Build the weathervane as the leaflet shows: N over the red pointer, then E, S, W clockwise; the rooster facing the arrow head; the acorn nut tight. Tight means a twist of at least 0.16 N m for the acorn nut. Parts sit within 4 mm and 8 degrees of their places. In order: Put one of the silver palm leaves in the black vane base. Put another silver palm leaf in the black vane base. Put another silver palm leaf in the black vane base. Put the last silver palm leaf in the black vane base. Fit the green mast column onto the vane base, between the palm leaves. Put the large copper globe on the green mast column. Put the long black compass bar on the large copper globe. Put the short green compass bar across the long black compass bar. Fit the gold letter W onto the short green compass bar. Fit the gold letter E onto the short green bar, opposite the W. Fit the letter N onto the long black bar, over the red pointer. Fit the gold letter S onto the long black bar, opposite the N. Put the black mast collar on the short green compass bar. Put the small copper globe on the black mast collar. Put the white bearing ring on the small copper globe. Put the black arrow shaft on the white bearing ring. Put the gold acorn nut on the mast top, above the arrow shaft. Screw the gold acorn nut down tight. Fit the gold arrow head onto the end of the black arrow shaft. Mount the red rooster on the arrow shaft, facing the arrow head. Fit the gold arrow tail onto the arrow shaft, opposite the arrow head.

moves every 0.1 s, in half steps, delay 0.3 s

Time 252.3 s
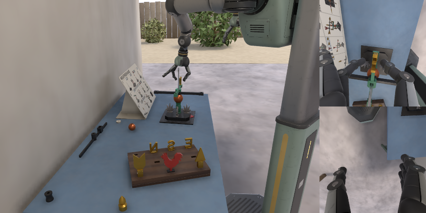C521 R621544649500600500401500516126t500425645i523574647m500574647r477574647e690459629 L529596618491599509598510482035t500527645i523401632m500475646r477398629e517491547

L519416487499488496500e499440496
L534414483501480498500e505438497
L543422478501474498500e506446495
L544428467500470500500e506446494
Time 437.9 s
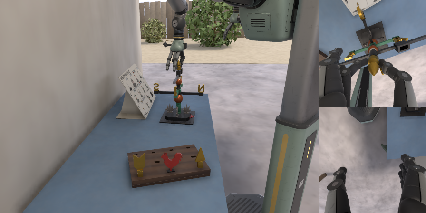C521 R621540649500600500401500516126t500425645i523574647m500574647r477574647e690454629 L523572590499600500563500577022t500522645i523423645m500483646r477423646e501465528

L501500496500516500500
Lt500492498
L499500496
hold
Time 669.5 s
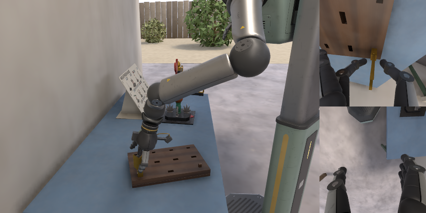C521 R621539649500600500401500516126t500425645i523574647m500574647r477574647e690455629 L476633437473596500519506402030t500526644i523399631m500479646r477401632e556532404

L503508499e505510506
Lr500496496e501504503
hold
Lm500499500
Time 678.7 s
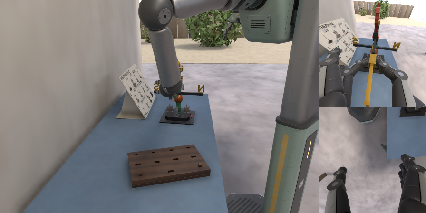C521 R621540649500600500401500516126t500425645i523574647m500574647r477574647e690455629 L512587535513528595599501486009t500514644i523419644m500487646r477422645e495500432

L502498501m500528485r500501500
hold
L503496503
L503496503e504502495
L503496503
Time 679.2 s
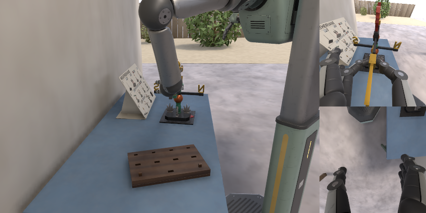C521 R621539649500600500401500516126t500425645i523574647m500574647r477574647e690455629 L512587536512528595599502487009t500514644i523419644m500487646r477422645e495500432

L504500501
L503498505
L503498505
L503498503
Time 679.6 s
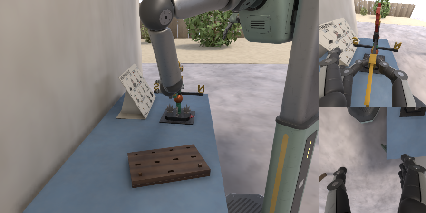C521 R621539649500600500401500516126t500425645i523574647m500574647r477574647e690455629 L513587537512528595599502487009t500514644i523419644m500487646r477423645e496500431

L503498503
L503498505
L502498507
L502498507
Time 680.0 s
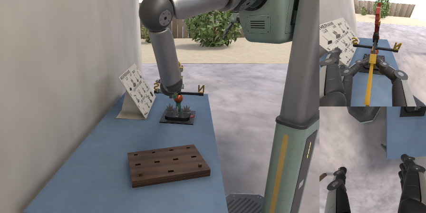C521 R621540649500600500401500516126t500425645i523574647m500574647r477574647e690455629 L513587538512528595599502487009t500514644i523419644m500487646r477423645e495500432

L504498508
L504496508
L504496508
L504498508
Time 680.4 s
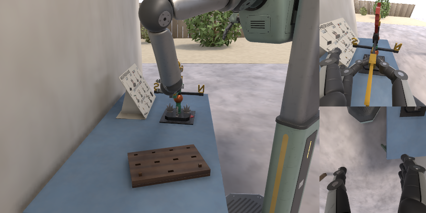C521 R621539649500600500401500516126t500425645i523574647m500574647r477574647e690455629 L513587539512528595599502487009t500514644i523419644m500487646r477423645e495501433

L504500508
L504498508
L505498506
L505498506
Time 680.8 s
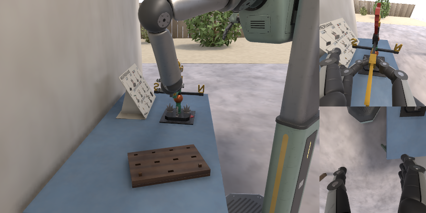C521 R621539649500600500401500516126t500425645i523574647m500574647r477574647e690455629 L514587541512528595599502487009t500514644i523419644m500487646r477423645e495502434

L503498505
L503498505
L503498505
L502498507
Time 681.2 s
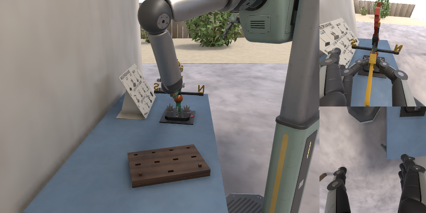C521 R621539649500600500401500516126t500425645i523574647m500574647r477574647e690455629 L514587543512528595599502487009t500514644i523419644m500487646r477423645e494502435

L503498509
L503498499
hold
hold
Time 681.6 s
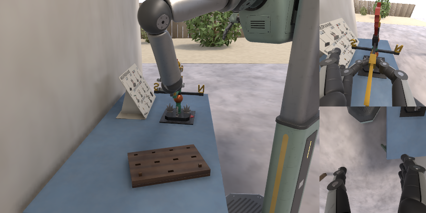C521 R621539648500600500401500516126t500425645i523574647m500574647r477574647e690455629 L514587544512529595599502487009t500514644i523419644m500487646r477423645e494503435

hold
hold
hold
Lt500489495m500519491
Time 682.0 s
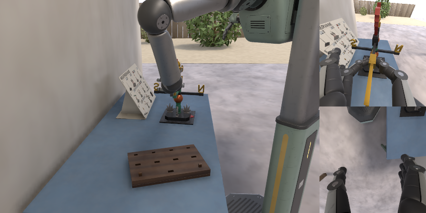C521 R621540649500600500401500516126t500425645i523574647m500574647r477574647e690455629 L514587544512529595599502487009t500514644i523419644m500487646r477423645e494502435

Lt500497499m500505498
Lt500501500m500499500
hold
Lt500501500
Lt500501500m500500499
Lt500504500i500497499m500497500r500497499
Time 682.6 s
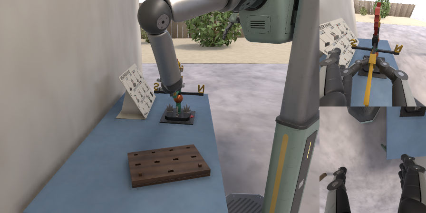C521 R621539649500600500401500516126t500425645i523574647m500574647r477574647e690455629 L514587543512528595599502487013t500515645i523419644m500485647r477423645e494502435

Lt500509500i500489494m500493500r500489495
Lt500512500i500485490m500489500r500486492
Li500488491r500484490
Lr500485490
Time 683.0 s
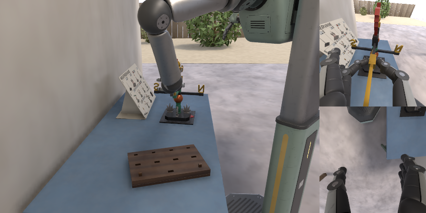C521 R621539649500600500401500516126t500425645i523574647m500574647r477574647e690455629 L514587544512528595599502487020t500519645i523415642m500482646r477419643e494503435

Lm500498500r500489492
Li500495496r500494495
Lr500498498
Lr500496496
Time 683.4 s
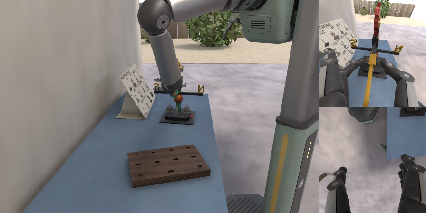C521 R621539649500600500401500516126t500425645i523574647m500574647r477574647e690455629 L514587544512528595599502487037t500528645i523407637m500473646r477400631e494503435

Li500495496r500496496
Li500497497
L501496498i500496497
L501492496498500499500i500496496
L500482492496500501500
L497468484493502502500i500496497
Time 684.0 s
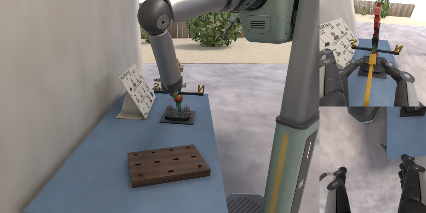C521 R621539649500600500401500516126t500425645i523574647m500574647r477574647e690455629 L514587544512528595599502487038t500528645i523405636m500473646r477401632e494502435

L496452480491504501500
L495436475489504503500
L498430474484506503500i500496497
L497432482480512504500i500496496
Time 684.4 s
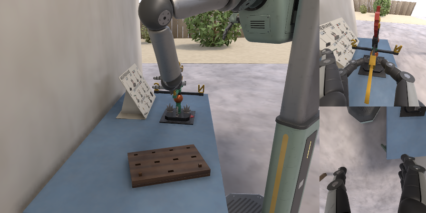C521 R621540649500600500401500516126t500425645i523574647m500574647r477574647e690455629 L513582541513532594599501486038t500529645i523404635m500473646r477401632e497495427

L498440493477518506500i500496496
L501452504477520506500
L500464513477522506500
L502466515479524508500
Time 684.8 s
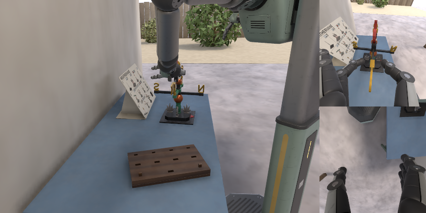C521 R621539649500600500401500516126t500425645i523574647m500574647r477574647e690455629 L513568537517545588598502480038t500529645i523400631m500473646r477401632e506484415

L502466515479522508500
L504466514478522510500
L506466514480522511500
L506466514480522511500
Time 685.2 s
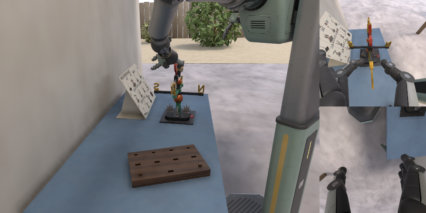C521 R620540649500600500401500516126t500425645i523574647m500574647r477574647e690455629 L513560540528559576593503464038t500529645i523397629m500473646r477401632e504484417

L506468514479524512500
L505468516481522513500
L507468517483522514500
L510472516483524516500
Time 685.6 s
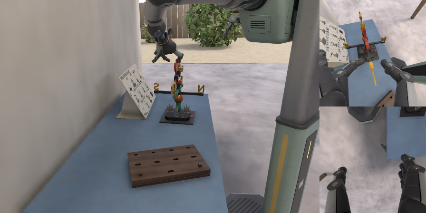C521 R621539649500600500401500516126t500425645i523574647m500574647r477574647e690455629 L514553542534572560586503448038t500529645i523397629m500473646r477401632e497485426

L511476518483524516500
L514478521485524514500e464486583
L520482523487524515500
L522486524487524515500
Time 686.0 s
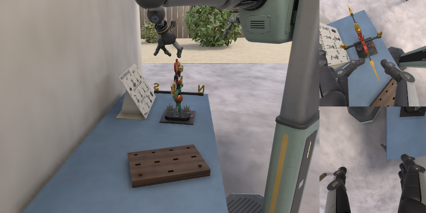C521 R621539649500600500401500516126t500425645i523574647m500574647r477574647e690455629 L515547546534583544575504434038t500529645i523397629m500473646r477401632e489485441

L525492527489526515500
L528496530491526514500e485476590
L530498532491526514500e491464589
L532500531491526514500e496460589
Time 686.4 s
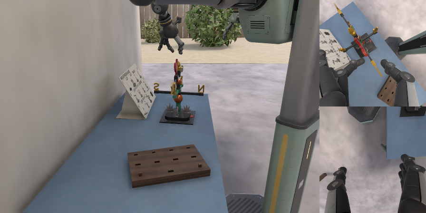C521 R621539649500600500401500516126t500425645i523574647m500574647r477574647e690455629 L519544551532590529561504421038t500529645i523397629m500473646r477401632e483482460

L533500529493526515500e503458585
L532498531495528517500e509452586
L532500531495526517500e516454584
L532498533495526515500e521452582
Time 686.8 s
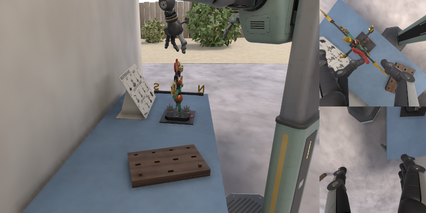C521 R621539649500600500401500516126t500425645i523574647m500574647r477574647e690455629 L525544558527595517543504410038t500529645i523397629m500473646r477401632e482473478

L532500533497526516500e528450580
L530502532499526516500e531450577
L530504530499526516500e534456571
L530506530499526516500
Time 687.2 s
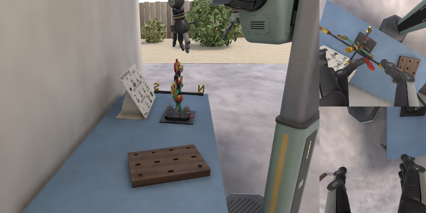C521 R621539649500600500401500516126t500425645i523574647m500574647r477574647e690455629 L532544566517598509523505403038t500529645i523397629m500473646r477401632e487462496

L531514528500526515500
L532530531500526513500e529514570
L532550533501524511500e529528570
L528564530502518507500e525534560
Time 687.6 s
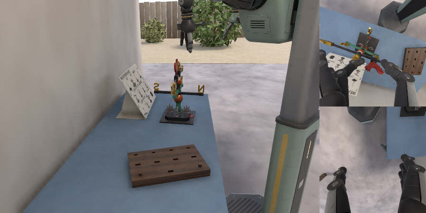C521 R621540649500600500401500516126t500425645i523574647m500574647r477574647e690455629 L538546573506600505503505400038t500529645i523397629m500473646r477401632e494455512

L526570525503512503500
L519572520502510501500
L514574517502508501500
L512574514502506501500
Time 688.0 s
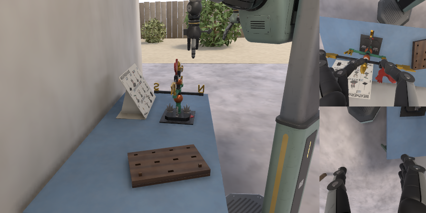C521 R621540649500600500401500516126t500425645i523574647m500574647r477574647e690455629 L545558581500600505487505401038t500529645i523397629m500473646r477401632e500463525

L509576511500506500500e514546529
L505576506e512544523
L504578501502502501500e506550514
L503580499e505554512
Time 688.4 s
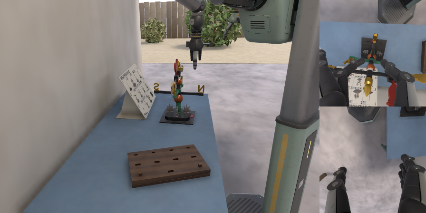C521 R621540649500600500401500516126t500425645i523574647m500574647r477574647e690455629 L548575585500600505481505402038t500529645i523397629m500473646r477401632e503473533

Re495500503 L501572498e507550511
L499562496e506542506
L499546496e505532504
L499528496e502520501
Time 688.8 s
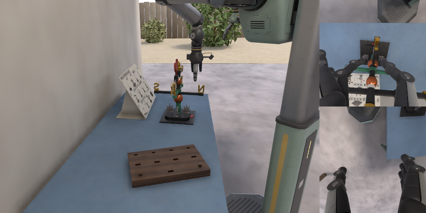C521 R621540649500600500401500516126t500425645i523574647m500574647r477574647e690456629 L548592586500600505479505402038t500529645i523397629m500473646r477401632e505484536

L499516496e502514501
Le500504500
hold
hold
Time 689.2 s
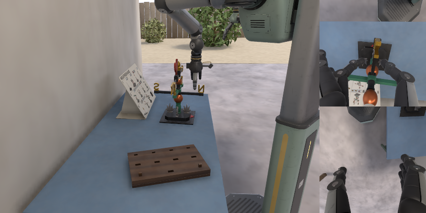C521 R621540649500600500401500516126t500425645i523574647m500574647r477574647e690455629 L548601586500600505479505402038t500529645i523397629m500473646r477401632e506489536

hold
hold
L499500497
hold
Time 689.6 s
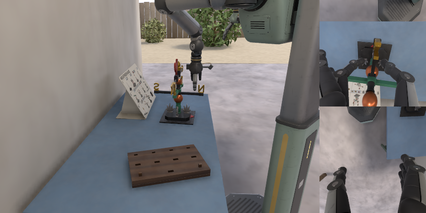C521 R621540649500600500401500516126t500425645i523574647m500574647r477574647e690456629 L548602586500600505480505402038t500529645i523397629m500473646r477401632e505489536

L499500496
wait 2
L499500497r500496497
L501504498t500498500i500501501m500504500r500497497
L501512498t500493498i500504503m500511497r500499499
L501518498t500497500i500500501m500502500r500498498
L501522498t500498500m500502500r500499499
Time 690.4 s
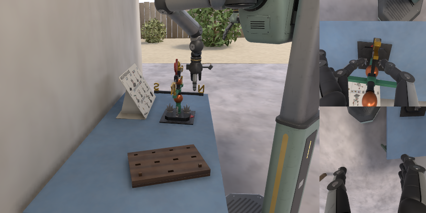C521 R621540649500600500401500516126t500425645i523574647m500574647r477574647e690456629 L548602586500600505480505402038t500529645i523397629m500473646r477399631e506490536

L501524498t500495499i500502502m500506499r500503502
L501522498t500499501i500499499m500500501r500499499
L501520496501500498500t500497500i500501500m500504500r500499500
L499514497t500501501i500498498m500497502r500498498
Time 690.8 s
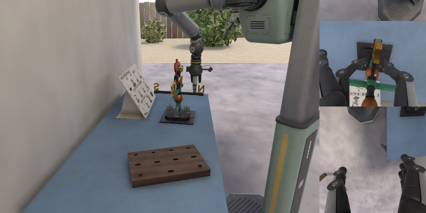C521 R621540649500600500401500516126t500425645i523574647m500574647r477574647e690456629 L548607586500600505480505402029t500525644i523398629m500478646r477398630e507493537

L499506497m500498501
Lr500499499
L501500496
Lm500499500
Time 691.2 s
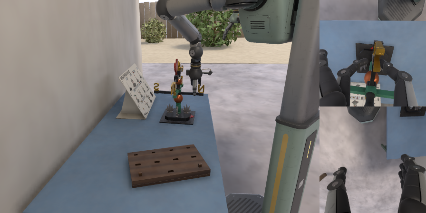C521 R621540649500600500401500516126t500425645i523574647m500574647r477574647e690456629 L548610586501600505480505402025t500523645i523398630m500481646r477399631e507496537

hold
Lt500499500m500501500r500498498
L499498496
Lt500498500m500502500r500499499
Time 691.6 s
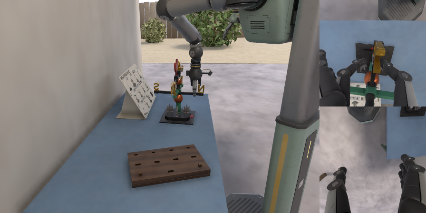C521 R621540649500600500401500516126t500425645i523574647m500574647r477574647e690456629 L548611586501600505480505402026t500523645i523397629m500479647r477399630e507496537

Lt500495500m500505500
Lm500505500
Lt500495500m500505500
Lt500495500m500505500
Lt500501500m500505500
Lt500502500m500506500
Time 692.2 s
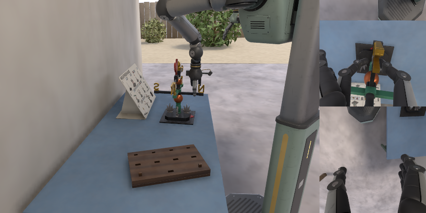C521 R621540649500600500401500516126t500425645i523574647m500574647r477574647e690456629 L548611586501600505480505402018t500519645i523397629m500484647r477399631e507496537

Lt500502500m500506500
Lm500506500
Lt500499500m500504500
Lt500496499i500502502m500505497r500499499
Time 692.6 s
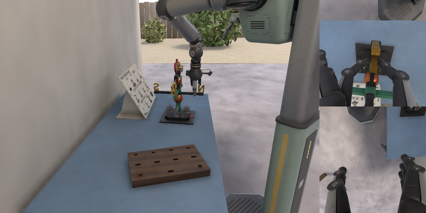C521 R621540649500600500401500516126t500425645i523574647m500574647r477574647e690456629 L548611586501600505480505402012t500519645i523397629m500489647r477399631e507496537

Li500504503r500502501
Lt500494498i500505504m500505497r500503502
Lt500495499i500505504r500502502
Lm500506498
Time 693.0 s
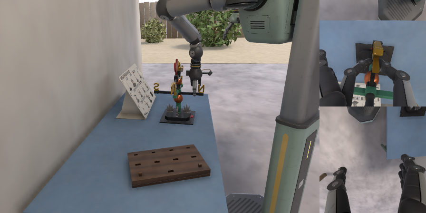C521 R621540649500600500401500516126t500425645i523574647m500574647r477574647e690456629 L548611586501600505480505402009t500519645i523399630m500492647r477401632e507496537

Li500504503r500498499
Li500504503
hold
Li500503503
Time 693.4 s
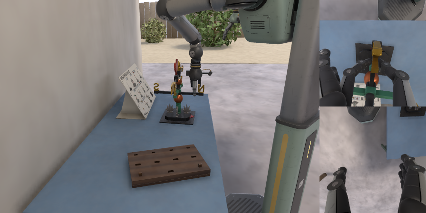C521 R621540649500600500401500516126t500425645i523574647m500574647r477574647e690456629 L548611586501600505480505402008t500517645i523405634m500492647r477404635e507496537

L499498497i500503502r500501501
hold
L498498499
hold
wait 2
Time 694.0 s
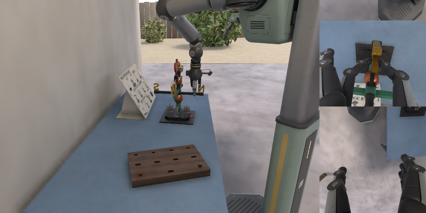C521 R621540649500600500401500516126t500425645i523574647m500574647r477574647e690456629 L548611586501600505480505402008t500517645i523409638m500492647r477404635e507496537

hold
hold
L500498500
hold
L500498500
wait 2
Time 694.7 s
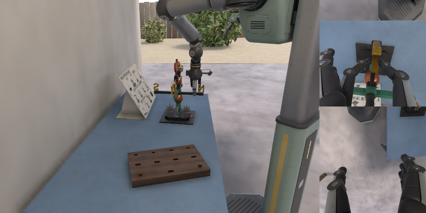C521 R621540649500600500401500516126t500425645i523574647m500574647r477574647e690456629 L548611586501600505480505402008t500518645i523409638m500492647r477405636e507496537

Lt500497499m500504499r500499499
Lt500499500m500501500r500499500
Lt500501500m500499500
hold
Lt500501500r500499500
Lt500501500m500499500
Lt500503500m500497500
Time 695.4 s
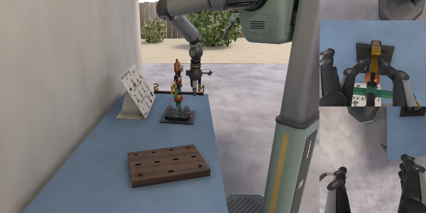C521 R621540649500600500401500516126t500425645i523574647m500574647r477574647e690456629 L548611587501600505480505402010t500518646i523409638m500490647r477405636e507496537

Lt500507499i500496498m500492499r500499499
Lt500509499i500492495m500487499r500495496
Lt500510500i500492494m500486500r500493494
Lt500506500i500494495r500493494
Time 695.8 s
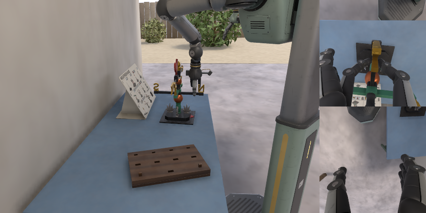C521 R621540649500600500401500516126t500425645i523574647m500574647r477574647e690456629 L548611587501600505480505402014t500521646i523409638m500489647r477406636e507496537

Lt500503500i500496497m500495500r500496497
Lt500499500i500497497r500496496
Li500497497
Lt500498500i500498498
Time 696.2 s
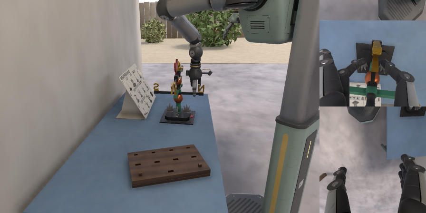C521 R621540649500600500401500516126t500425645i523574647m500574647r477574647e690456629 L548611587501600505480505402037t500529645i523402633m500475647r477401633e507496537

hold
hold
L501492498
L501482498
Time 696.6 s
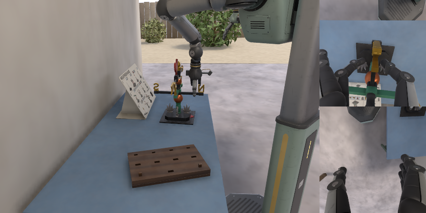C521 R621540649500600500401500516126t500425645i523574647m500574647r477574647e690456629 L548611587501600505480505402036t500528645i523398630m500474647r477398629e507496537

L499468496e497476501
L499456496e494466498
L499440497e491462495
L499428496e490456493
L500422494e490452491
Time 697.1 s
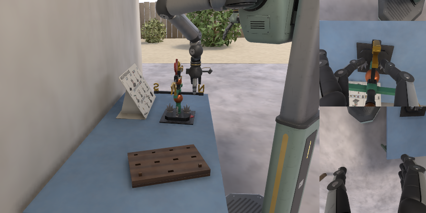C521 R621540649500600500401500516126t500425645i523574647m500574647r477574647e690456629 L548606586501600505480505402036t500528645i523398630m500474647r477398629e506491537

L500420494t500501500m500499500e494450492
L500420494e495450490
L501418496m500498500e497450491
L501418496t500503500m500497500e499450489
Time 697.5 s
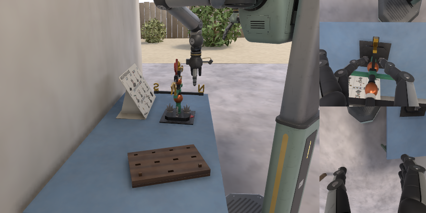C521 R621539649500600500401500516126t500425645i523574647m500574647r477574647e690455629 L548590586501600506480506402036t500528645i523398630m500474647r477398629e503480534

L497418495t500502500m500499500
L496422492497502501500t500505500m500496500
L498420493t500501500m500499500
L499420491498502499500t500504500m500496500e509432486
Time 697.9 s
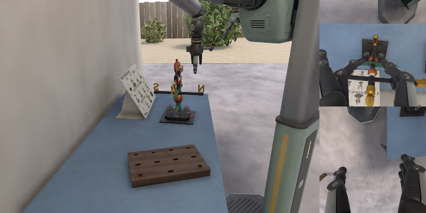C521 R621540649500600500401500516126t500425645i523574647m500574647r477574647e690456629 L548573586501600506480506402040t500529645i523398630m500472647r477398629e502469531

L499426489t500501500m500499500e512428483
L499436491t500505500m500495500e511448485
L499454491t500501500m500499500
L499466496t500504500m500496500
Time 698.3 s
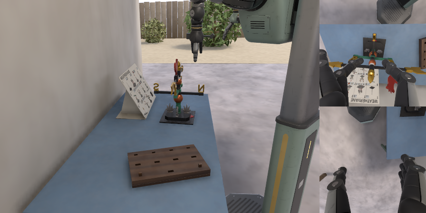C521 R621539649500600500401500516126t500425645i523574647m500574647r477574647e690455629 L547555585501600505478505403046t500532645i523398629m500469647r477398629e503455527

L501480498t500505500m500495500
L501490498
hold
hold
